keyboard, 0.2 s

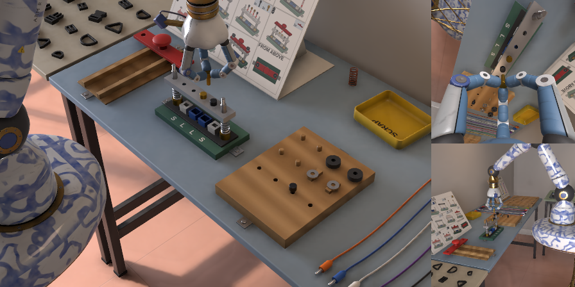R -52 827 1111, 1 100 0, 76 -1 66, 10, tips 0 -13 132, 11 6 132, -11 6 131. Base. Camera 988, -3 67 74, 100 5 0

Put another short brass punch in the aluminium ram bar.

> a21 f13 w28 x10
